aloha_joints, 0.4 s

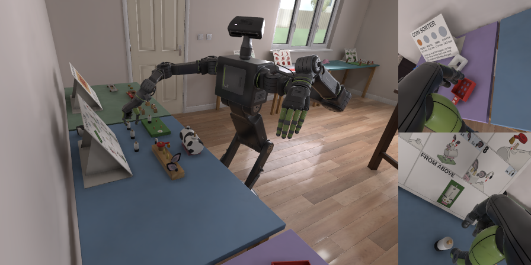R joints 79 42 -85 85 -132 71 -110, 616 -252 97, -1 1 -100, 94 -34 -1, 22, tips 15 21 124, 15 73 125, 6 43 74, -10 41 66, -22 39 60. L joints 72 87 -41 101 73 -85 30, 443 520 331, 8 3 -100, -94 -34 -9, 96, tips 15 12 123, 21 -106 124, 4 -106 125, -13 -107 122, -28 -104 102. Torso joints 454. Base. Camera 1119 835 650, -61 -65 -46, -75 66 6
[1.255, 1.517, -0.714, 1.757, 1.268, -1.475, 0.517, 1.00, 0.015, 0.012, 0.123, 0.021, -0.106, 0.124, 0.004, -0.106, 0.125, -0.013, -0.107, 0.122, -0.028, -0.104, 0.102, 1.373, 0.737, -1.487, 1.488, -2.307, 1.241, -1.921, 0.23, 0.015, 0.021, 0.124, 0.015, 0.073, 0.125, 0.006, 0.043, 0.074, -0.010, 0.041, 0.066, -0.022, 0.039, 0.060, 0.454, 0.000, 0.000, 0.000]

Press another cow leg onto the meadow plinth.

[1.255, 1.515, -0.714, 1.754, 1.267, -1.475, 0.516, 1.00, 0.015, 0.012, 0.123, 0.021, -0.106, 0.124, 0.004, -0.106, 0.125, -0.013, -0.107, 0.122, -0.028, -0.104, 0.102, 1.335, 0.731, -1.505, 1.477, -2.348, 1.202, -1.903, 0.23, 0.015, 0.021, 0.124, 0.015, 0.072, 0.125, 0.006, 0.043, 0.074, -0.010, 0.041, 0.065, -0.021, 0.039, 0.060, 0.454, 0.000, 0.000, 0.000]
